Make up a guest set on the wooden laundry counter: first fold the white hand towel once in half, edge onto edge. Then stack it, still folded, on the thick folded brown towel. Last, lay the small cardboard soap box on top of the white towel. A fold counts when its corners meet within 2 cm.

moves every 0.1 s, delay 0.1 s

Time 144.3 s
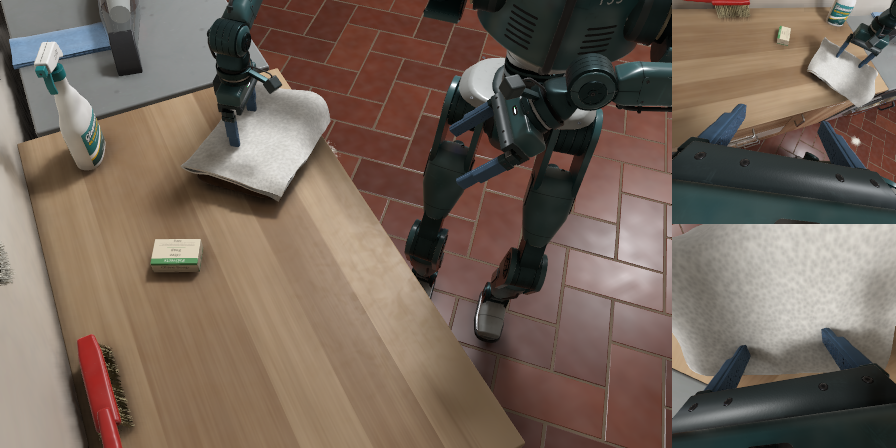C553 R456722480501600500477500403100e485641544 L551669410429570501502500600101e664622399

hold
hold
hold
hold
R500494500
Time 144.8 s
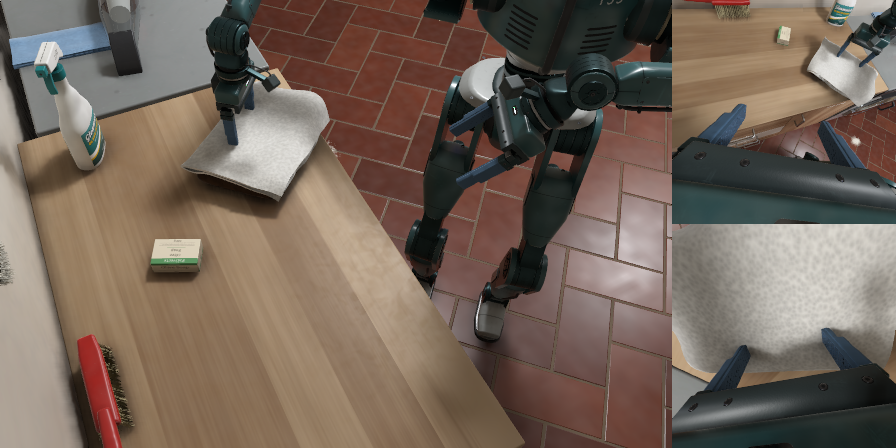C553 R455722481500600500478500402100e485640545 L551669410429571501502500600101e664622399

R502489499
R512490490
R525494479500501500500
R533498471
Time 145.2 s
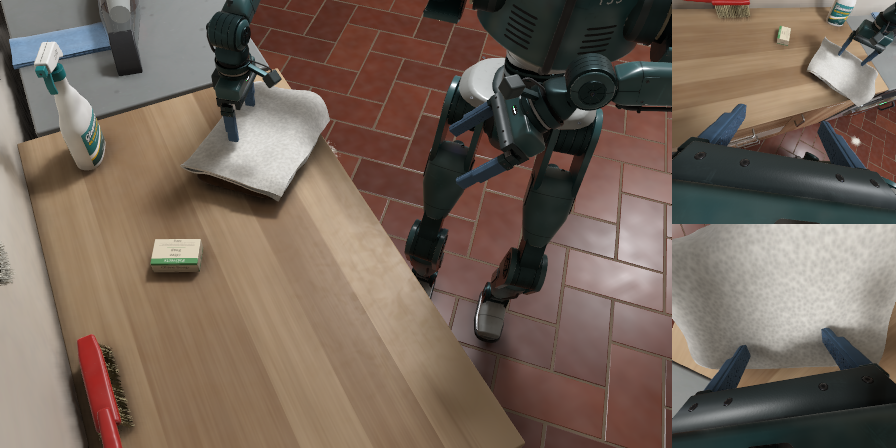C553 R457719480500600500478500402100e485640545 L551669410429571501502500600101e664622399

R535499470
R536500470500501499500
R534501472
R522505481
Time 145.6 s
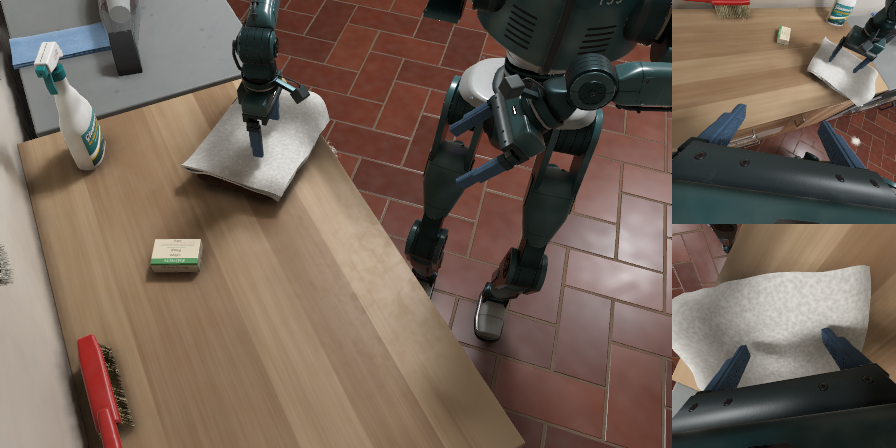C553 R471718467500600500477500403100e482643539 L551669410429571501502500600101e664622399

R510508491
hold
hold
R500500500
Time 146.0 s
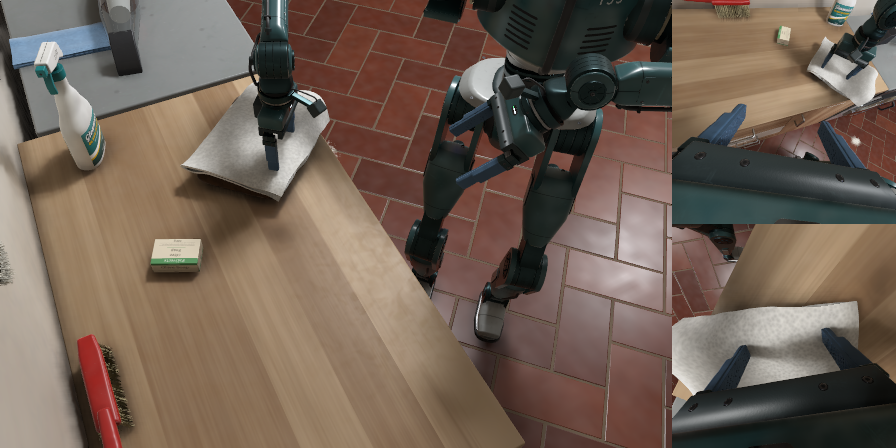C553 R477721462500600500476500403100e480646535 L551669410429571501502500600101e664622399

hold
hold
R500503500
R500505500
R500505502
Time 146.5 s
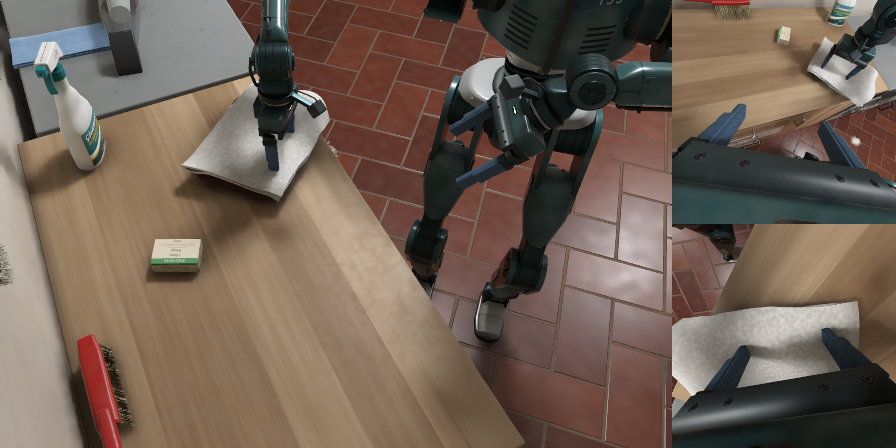C553 R477721462500600500476500403100e480646535 L551669410429571501502500600101e664622399

R500502504
R501501505
R501501506
hold
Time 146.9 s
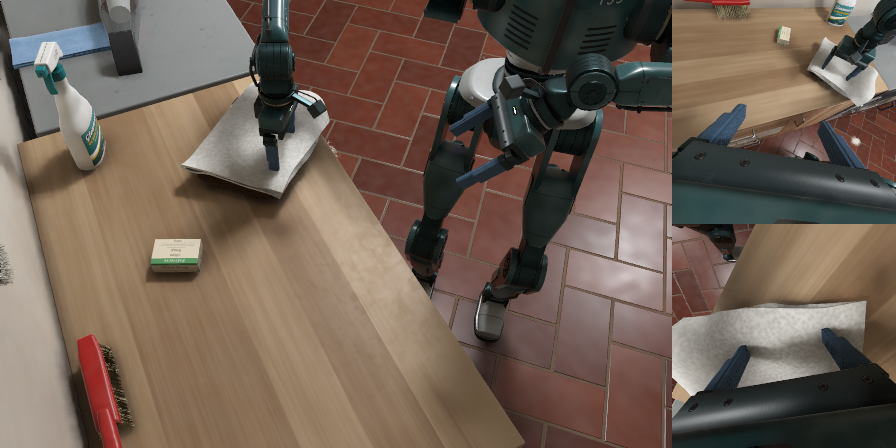C553 R477722463500600499476500403100e481646536 L551669410429571501502500600101e664622399

hold
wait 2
R501501503
R502500505
R501496505
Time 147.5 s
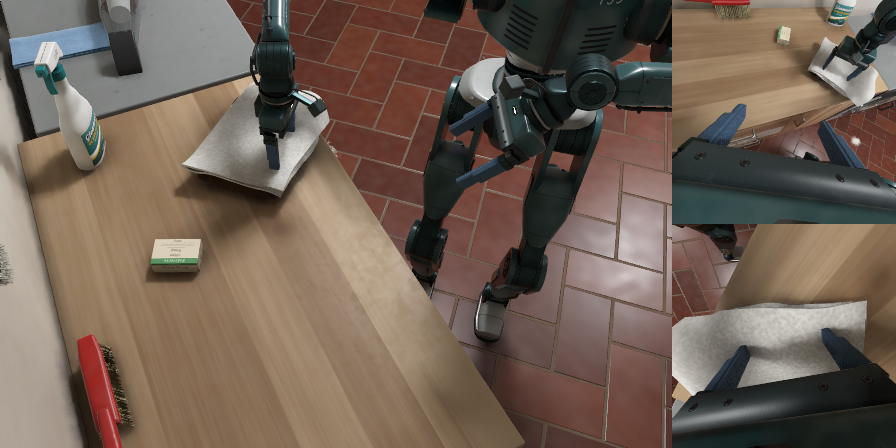C553 R477722464500600500476500403100e481645536 L551669410429571501502500600101e664622399

R501491503
R500488501
R500487500
R500491500
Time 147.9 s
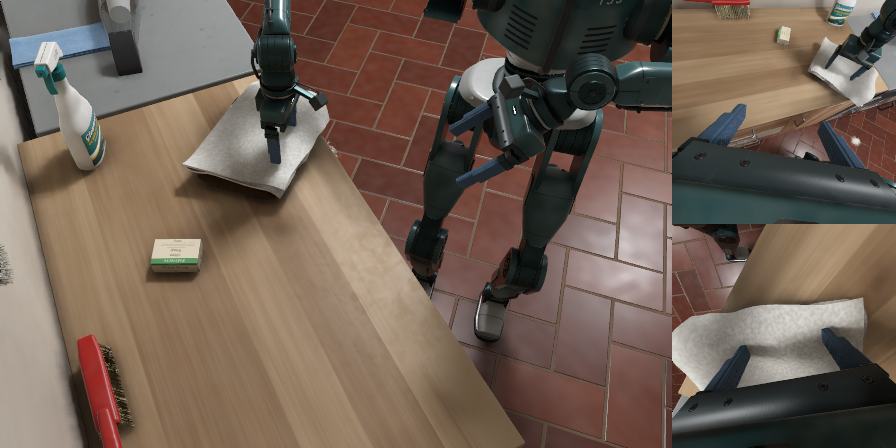C553 R478719466500600500476500403100e482644538 L551669410429571501502500600101e664622399

hold
hold
R500500499
hold
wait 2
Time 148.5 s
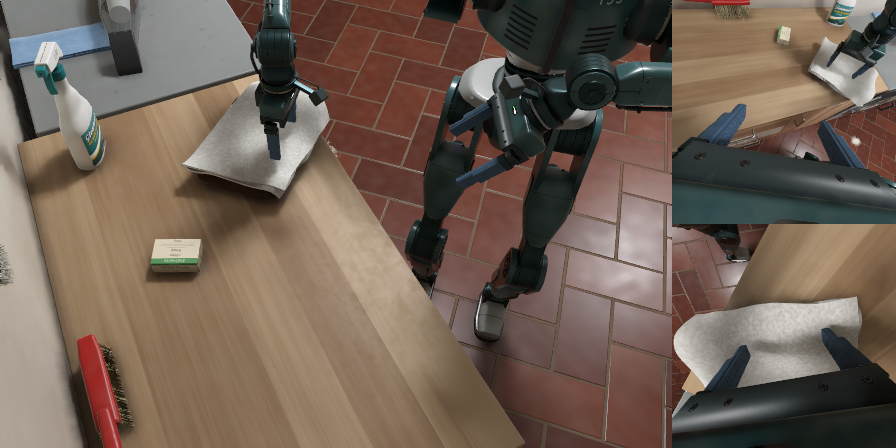C553 R478717466500600500476500403100e482643539 L551669410429571501502500600101e664622399

R500500499
hold
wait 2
R500507500
R500514500
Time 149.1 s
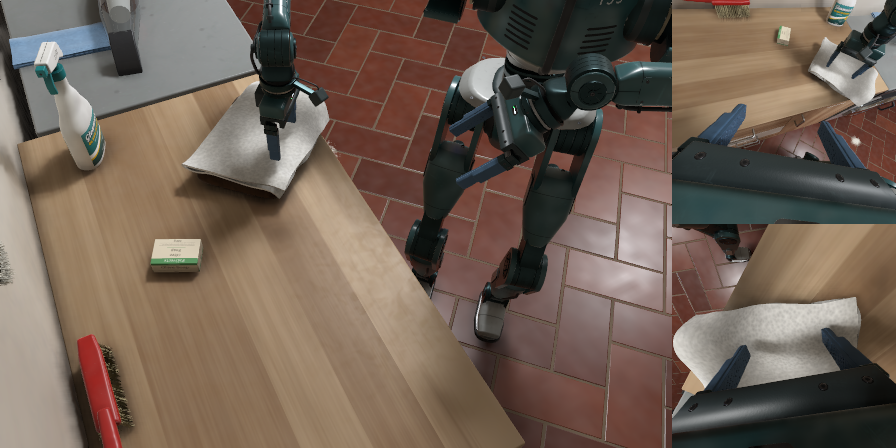C553 R478717466500600500476500403100e482644539 L551669410429571501502500600101e664622399

R500514500
R499509499
R498505498
R497502496
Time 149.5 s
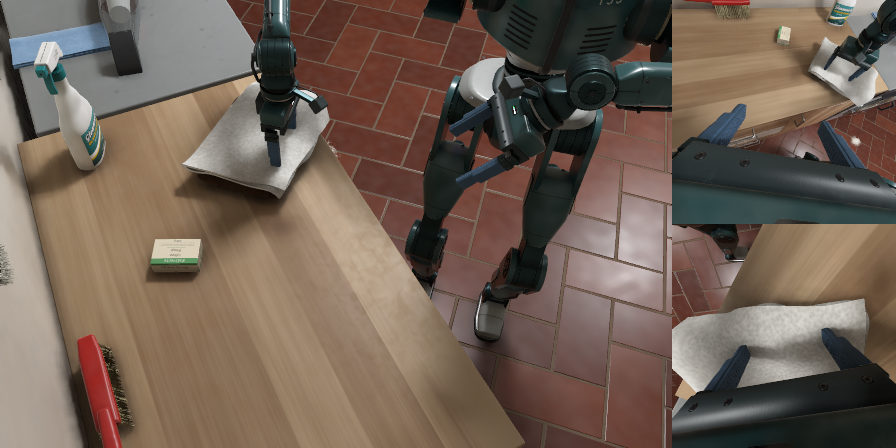C553 R478721465500600500476500403100e481644537 L551669410429571501502500600101e664622399

R496500494500501500497
R496500494500501500509
hold
hold
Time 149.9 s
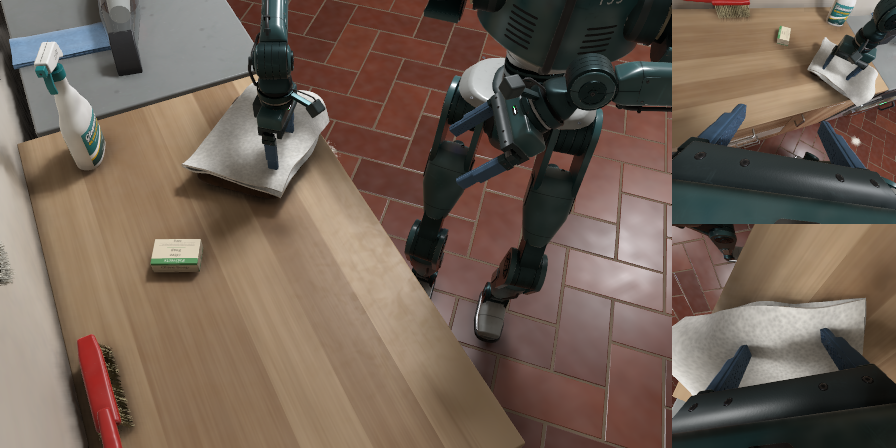C553 R477722464500600500475500403099e481646536 L551669410429571501502500600101e664622399

hold
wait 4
R499500498
R498500496
R498500495
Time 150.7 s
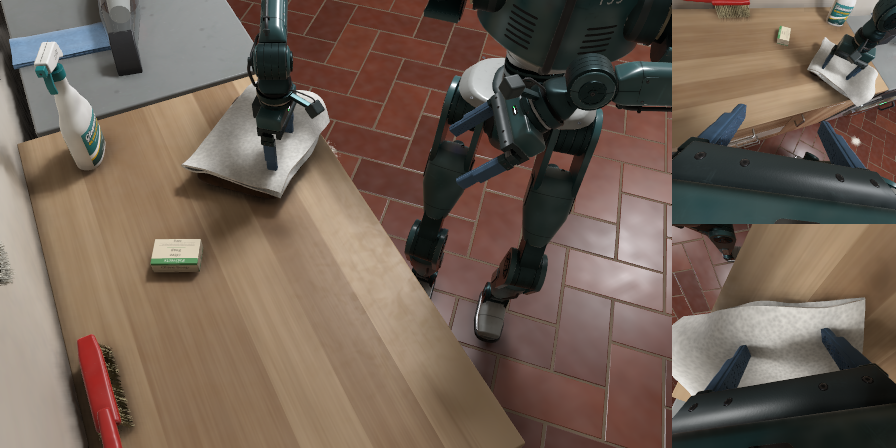C553 R476722463500600500475500403099e480646535 L551669410429571501502500600101e664622399

R498501496
hold
hold
hold
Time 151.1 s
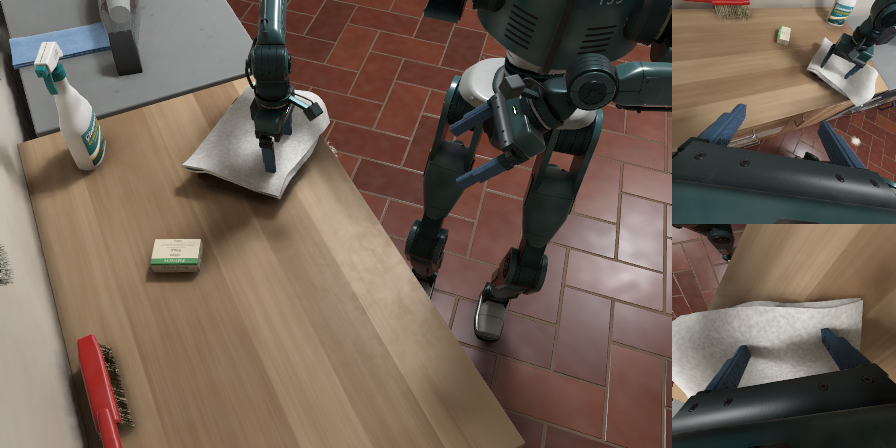C553 R476722462500600500475500403099e480647534 L551669410429571501502500600101e664622399

hold
hold
R500494500
R500487500
R500484500
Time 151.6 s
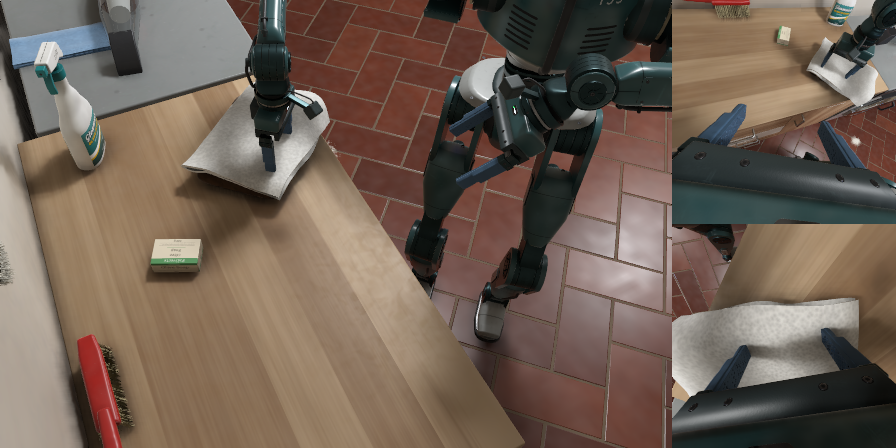C553 R476720462500600500475500403099e480646534 L551669410429571501502500600101e664622399

R500485500
R500490500
hold
hold
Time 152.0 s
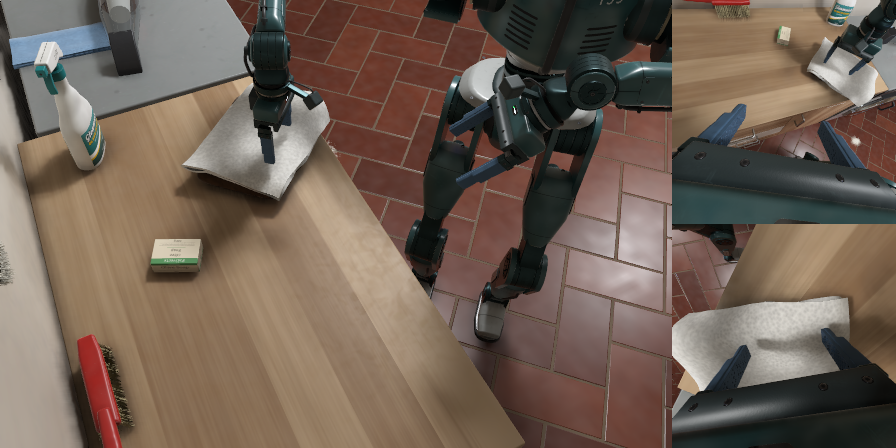C553 R476715462500600500475500403099e481645535 L551669410429571501502500600101e664622399

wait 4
R495499493500499502500
R488497485500498504497
R479495473501496506500
R472494465501495507496
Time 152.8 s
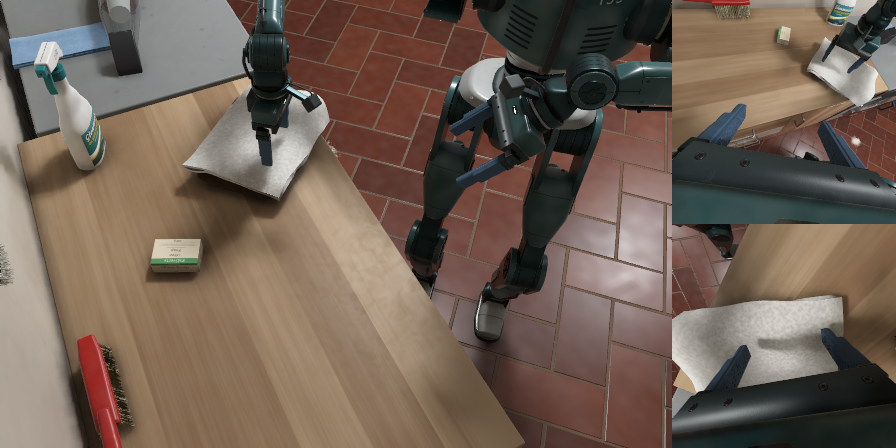C553 R473715459498600500477499403099e480647533 L551669410429571501502500600101e664622399

R469493460501495508500e491514461
R468493459501495509500
R468492459501495510500
R468494460501495510496
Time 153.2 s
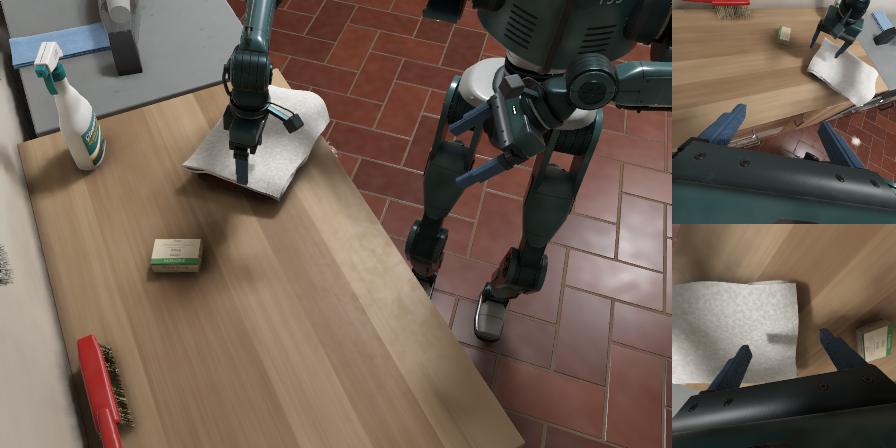C553 R461712443487599501484499401095e476653517 L551669410429571501502500600101e664622399

R469499462500495509500
R471505464500496508500
R474510467501496508500
R475514468501496508500e507505465
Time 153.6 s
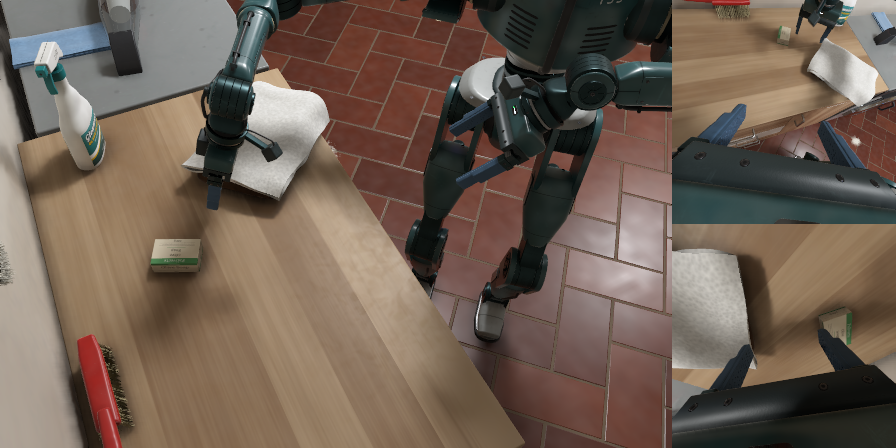C553 R449712427475597501490499400091e477657500 L551669410429571501502500600101e664622399

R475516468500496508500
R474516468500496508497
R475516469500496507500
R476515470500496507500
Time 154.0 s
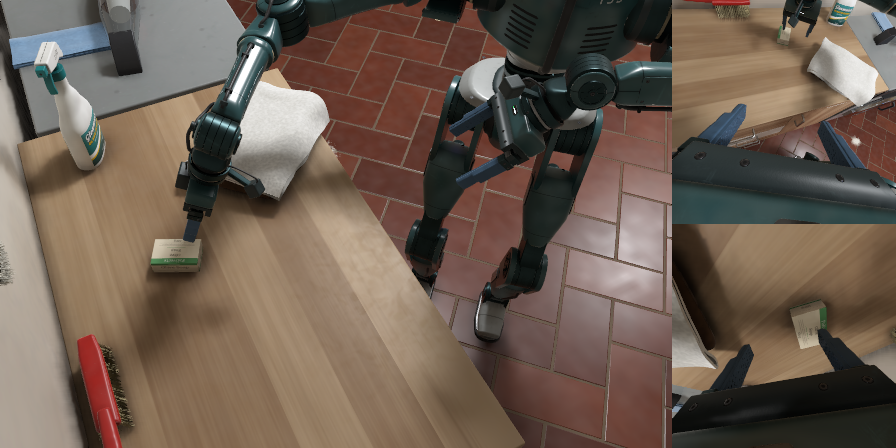C553 R440717415467594501495500400091e481660484 L551669410429571501502500600101e664622399

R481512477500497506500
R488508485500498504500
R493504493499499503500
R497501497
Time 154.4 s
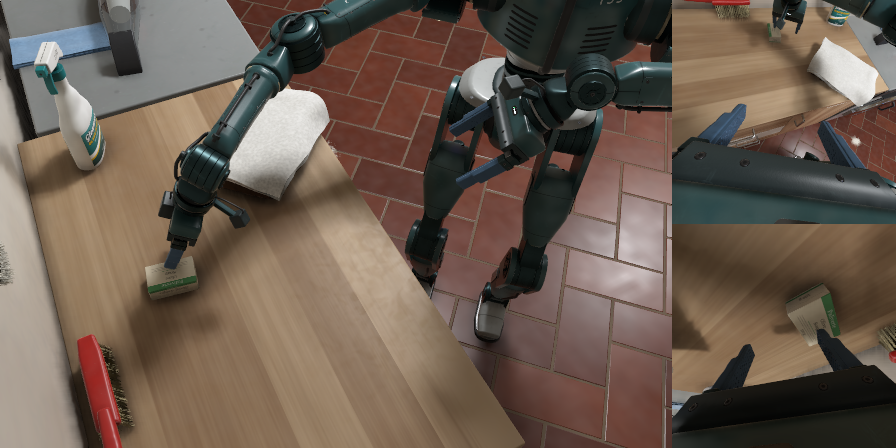C553 R431723404459591500500501400088e488663470 L551669410429571501502500600101e664622399

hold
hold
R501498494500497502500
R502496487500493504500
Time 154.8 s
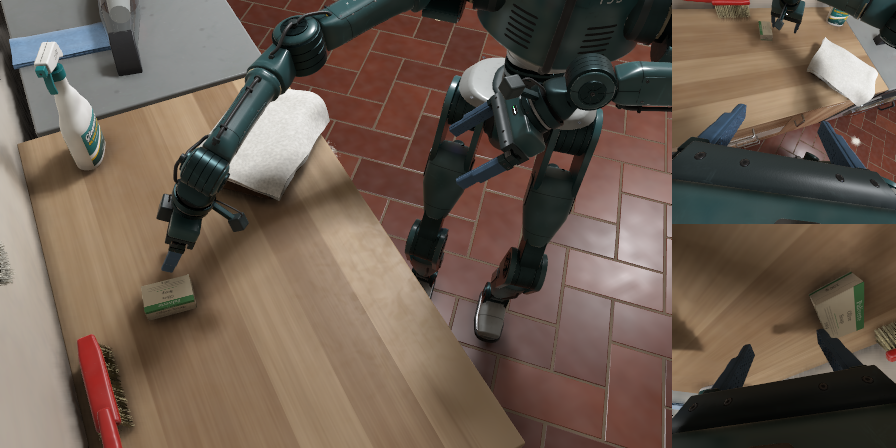C553 R430723403458591499501500400088e488663469 L551669410429571501502500600101e664622399

R504494479499490506500
R505494475498488508500
R505497471498487509500
R505501471499487509500
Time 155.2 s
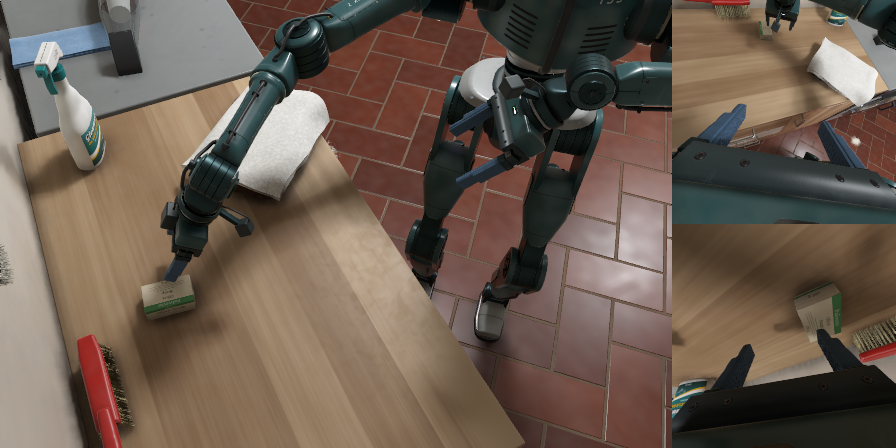C553 R431721397452588494511499401088e490663468 L551669410429571501502500600101e664622399

R504503475499489507500
R503502482499492505500
R502501490
hold
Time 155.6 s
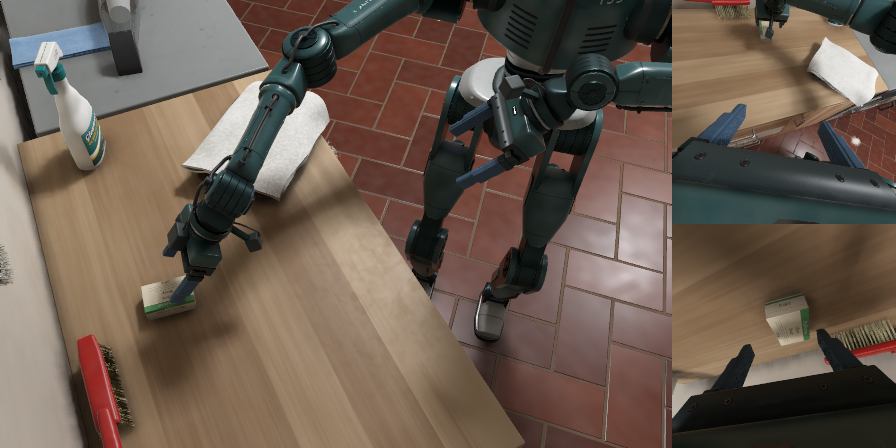C553 R434721385445581483530500404088e493664463 L551669410429571501502500600101e664622399

hold
hold
hold
hold
R500500501
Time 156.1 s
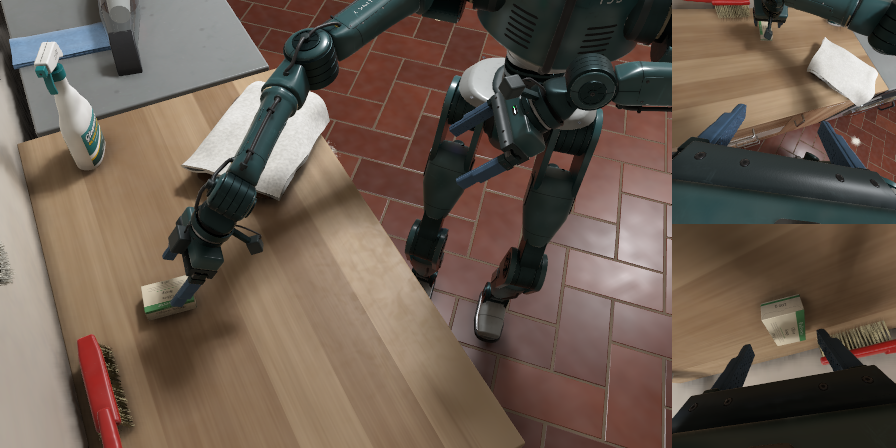C553 R434721384444581482530500405088e494664462 L551669410429571501502500600101e664622399

hold
hold
hold
R501506497500499500500
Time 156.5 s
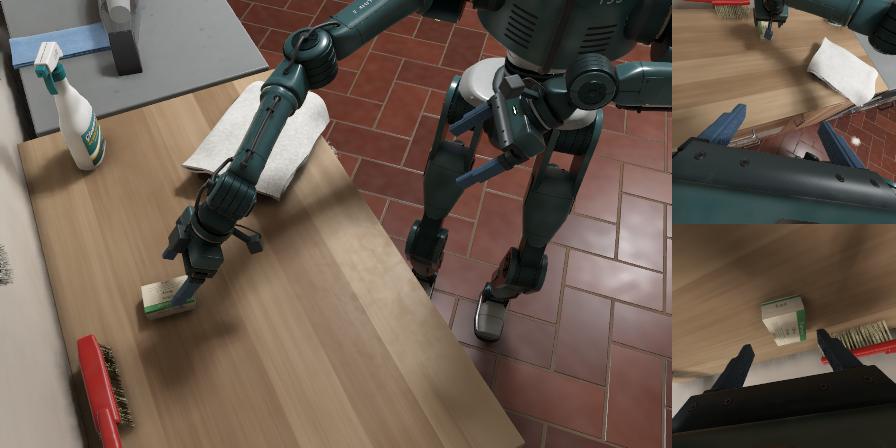C553 R434721385444581482530500405088e493664463 L551669410429571501502500600101e664622399

R502512495
R501517494
R499518496
R499516498
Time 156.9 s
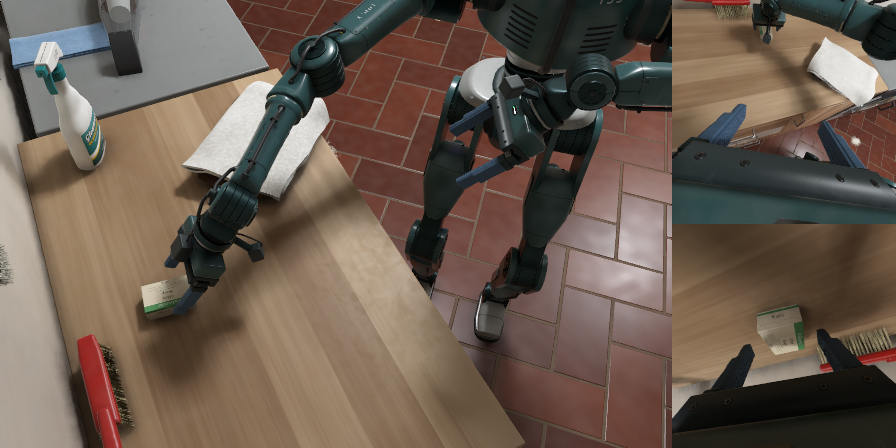C553 R434727383444581482531500405088e496666460 L551669410429571501502500600101e664622399

R499512499
R499507499
hold
hold
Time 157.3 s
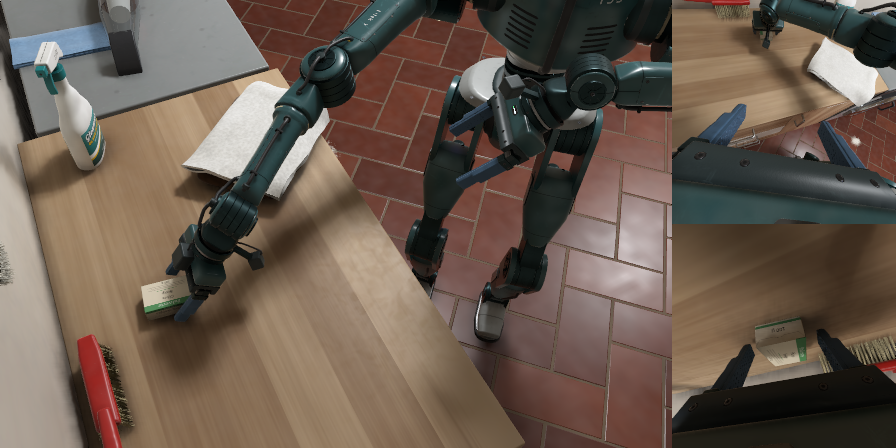C553 R434731383444581482531500405088e501668456 L551669410429571501502500600101e664622399

R500500500500500500493
hold
R500500500
R500500500500500500493
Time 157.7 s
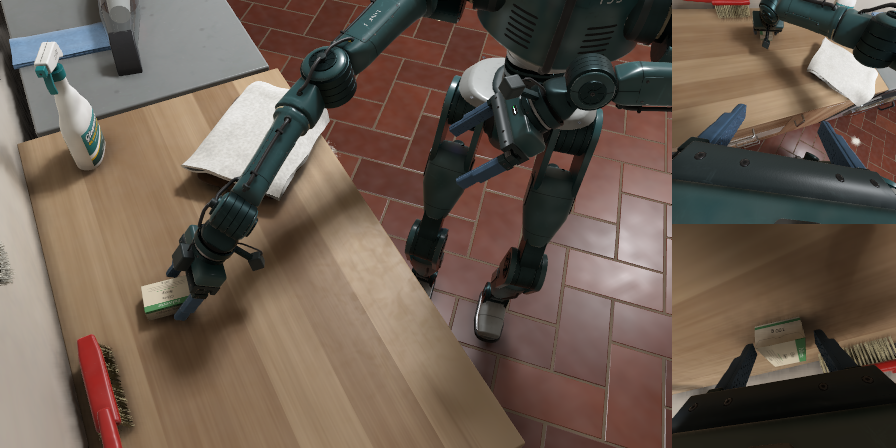C553 R434731382444581482531500405081e501668455 L551669410429571501502500600101e664622399

R499500501
R500500500500500500493
R500500500
R500500500500500500493
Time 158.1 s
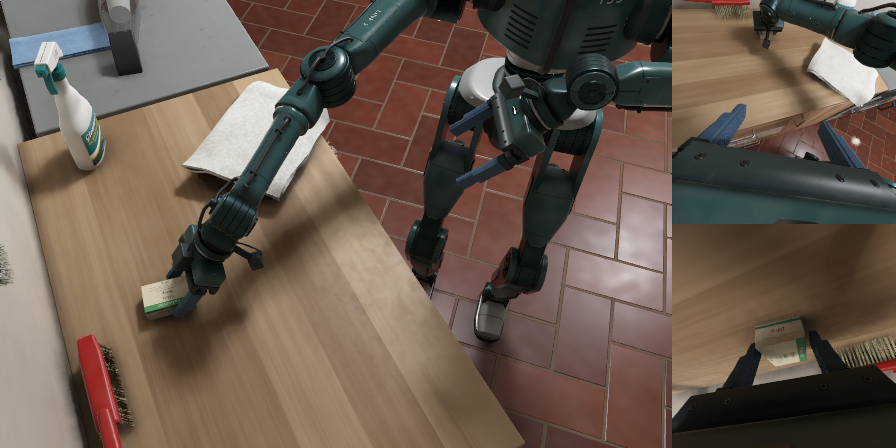C553 R434731383444581482531500405067e501668455 L551669410429571501502500600101e664622399

hold
R500500500500500500493
R500500500
R500500500500500500493
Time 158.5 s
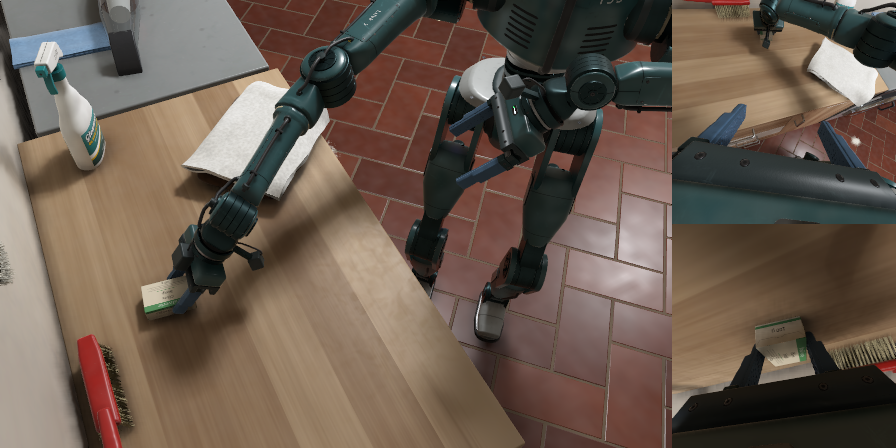C553 R434731383444581482531500405055e501668455 L551669410429571501502500600101e664622399

hold
R500500500500500500493
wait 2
R501494501
R503488504
R505478509e473488527
R508472515500501500500
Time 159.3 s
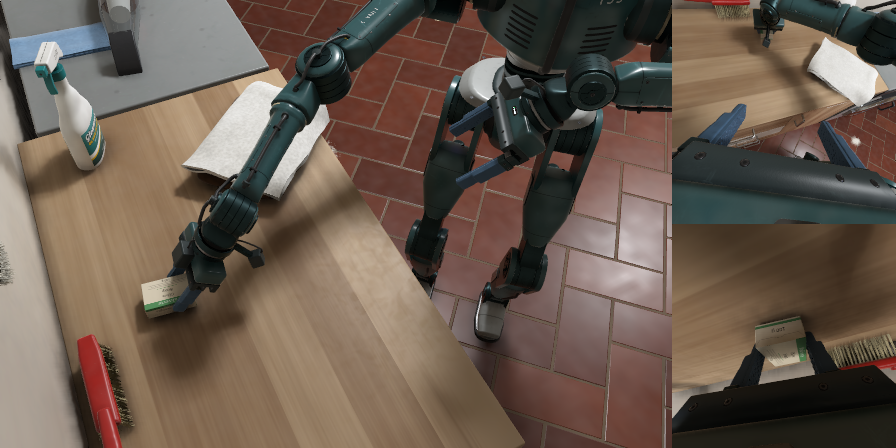C553 R434729383444581482531500405055e498668459 L551669410429571501502500600101e664622399

R511469525500504500500
R513469534500506500500
R514469539501507500500
R515472542501508499500
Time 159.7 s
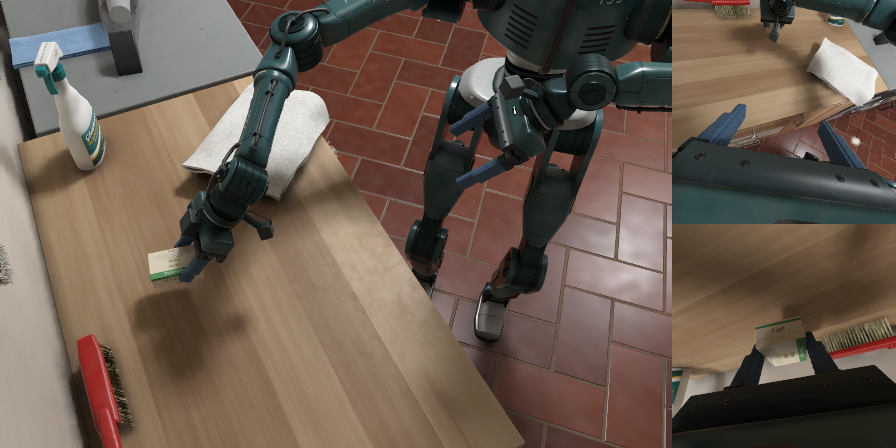C553 R438717393443581484527500404055e485662474 L551669410429571501502500600101e664622399

R517480546500509499500
R519490551500510500500e487491541
R520497554501511500500e490491540
R521499554501512500500
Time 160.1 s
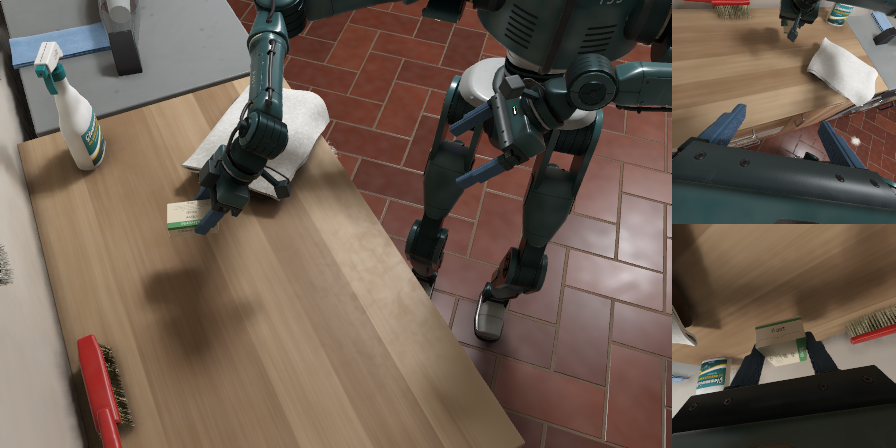C553 R444709409442581490517499401055e478658492 L551669410429570501502500600101e664622399

R521500554501512499500
R521500555501512499500
R520500555501511500500
R521500555500511500500
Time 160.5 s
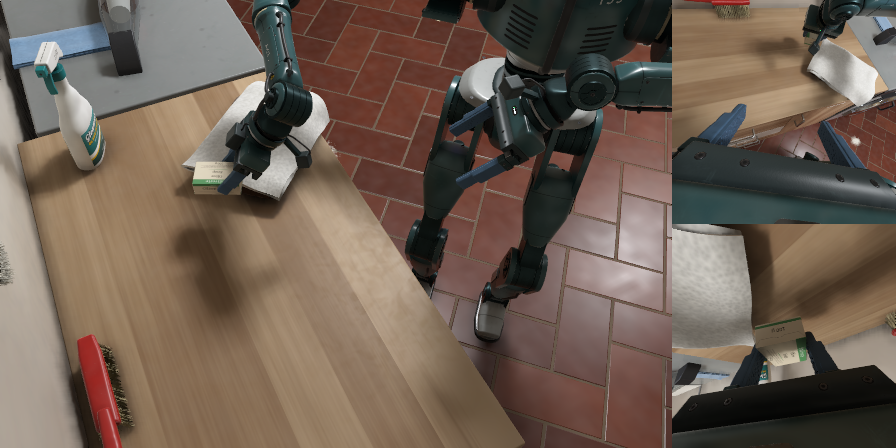C553 R454708434441581501498500400055e476655508 L551669410429571501502500600101e664622399

R521501554500512500500
R520502553501512499500
R518506548501510499500
R515510542501507500500
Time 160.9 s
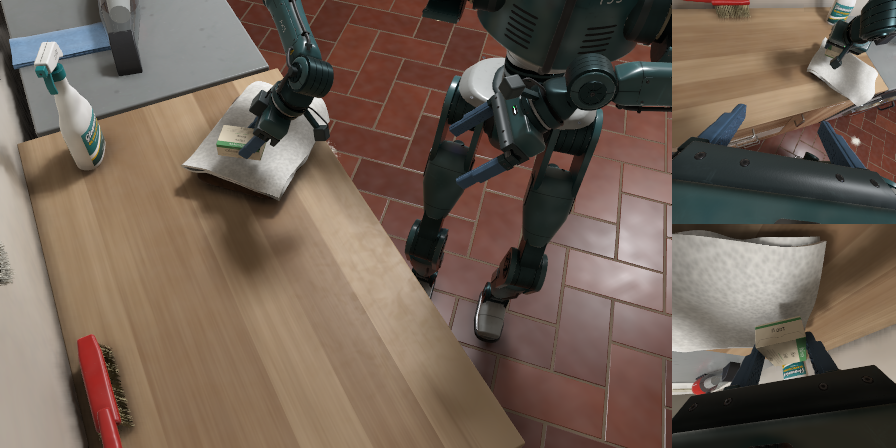C553 R462708457442581510483500401054e477651523 L551669410429570501502500600101e664622399

R512514533500505500500
R509516525500503500500
R506515516
R503513508
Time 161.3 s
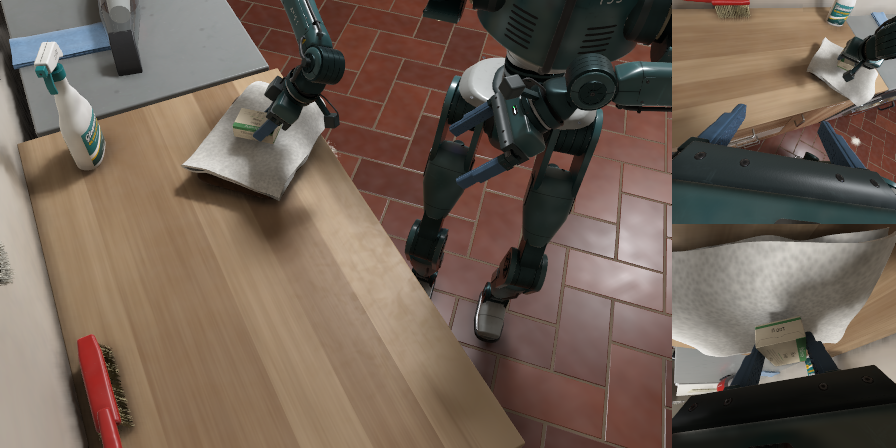C553 R468714471443581514475500403054e480648533 L551669410429571501502500600101e664622399

R501510503500501499500
R500506500
R500502499500500500500
hold
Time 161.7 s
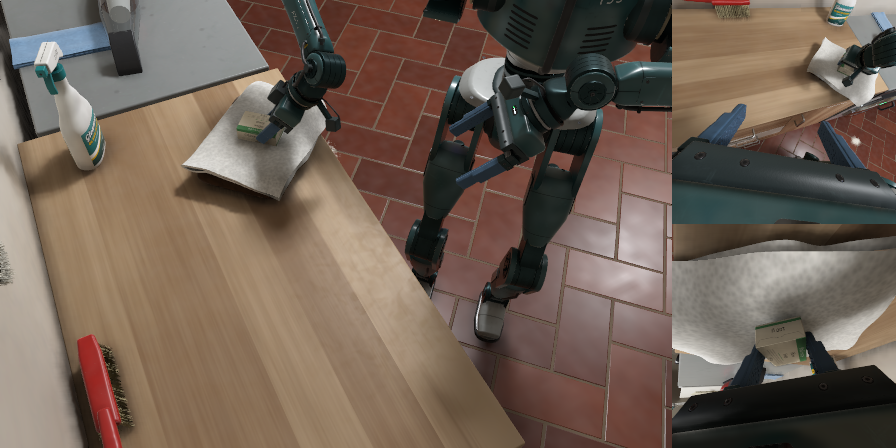C553 R468718473443581515474500403054e480648533 L551669410429571501502500600101e664622399

hold
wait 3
R500501500500500500529
hold
hold
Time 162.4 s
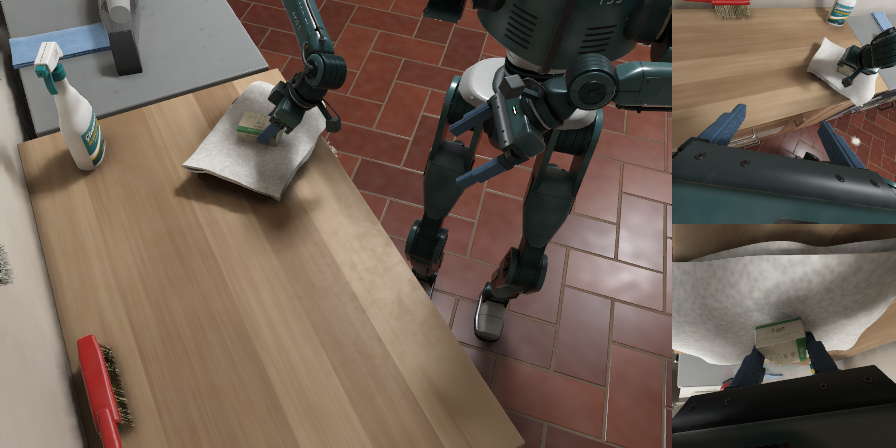C553 R468718473443581515475500403056e480648533 L551669410429571501502500600101e664622399

hold
hold
hold
R500495500
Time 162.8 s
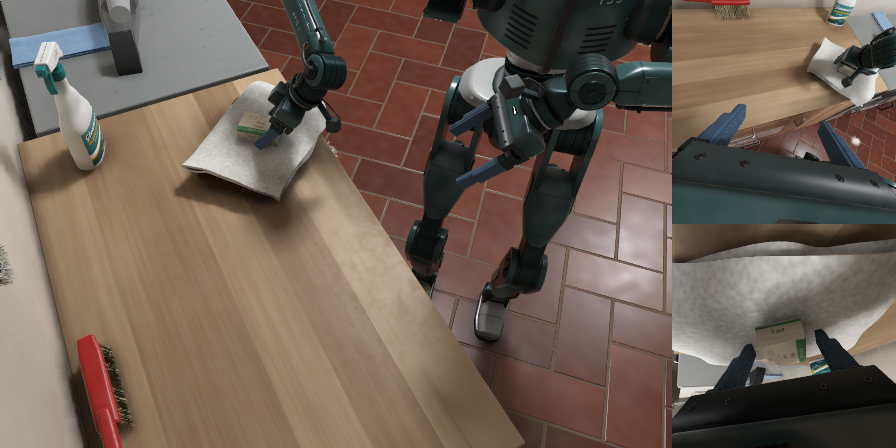C553 R468718473443581515475500403083e480648533 L551669410429571501502500600101e664622399

R501488499
R502480497
R503475493500499499500
R505472485500498497500
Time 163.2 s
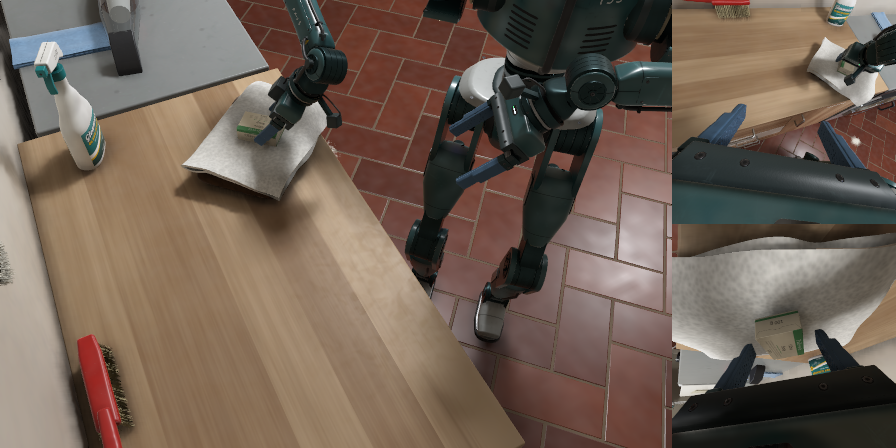C553 R469714473443581515475500403083e480647534 L551669410429571501502500600101e664622399

R507472475499497495500
R508472467499497494500
R509473465499497493500
R510473464498496493500
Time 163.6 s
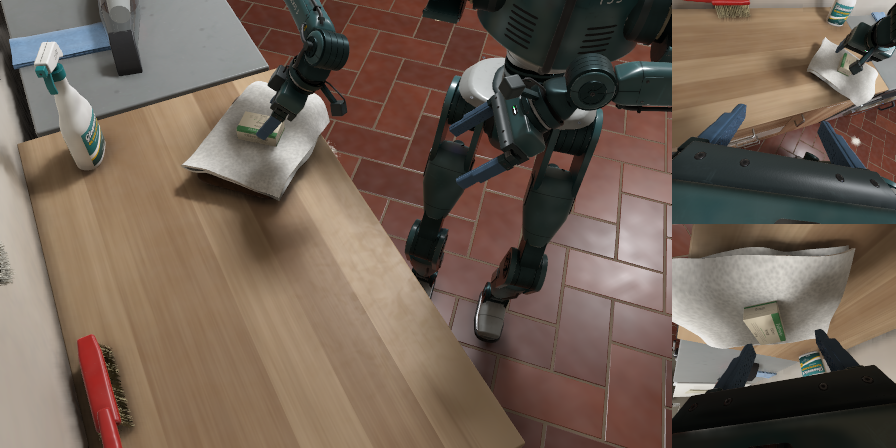C553 R471702463448585512478500402083e478649529 L551669410429571501502500600101e664622399

R509472464498496493500e494501468
R508474467499496493500e495498470
R507479473499497494500
R505486482499498496500
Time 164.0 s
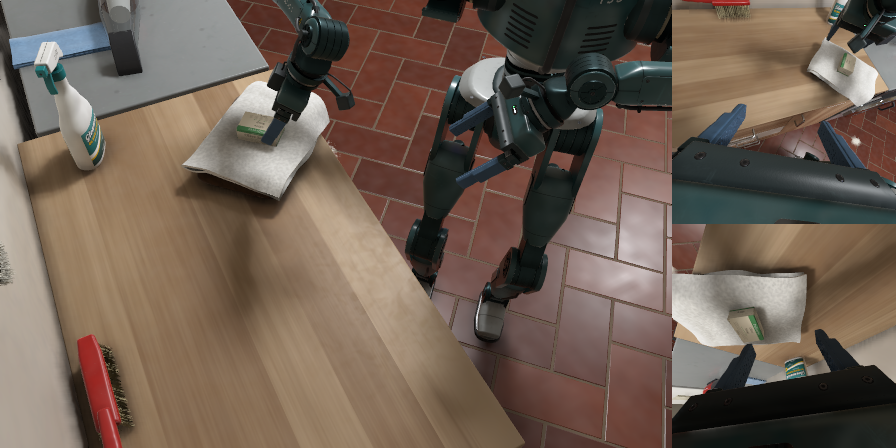C553 R475690449457590508483500401083e476650515 L551669410429570501502500600101e664622399

hold
hold
hold
R500500500
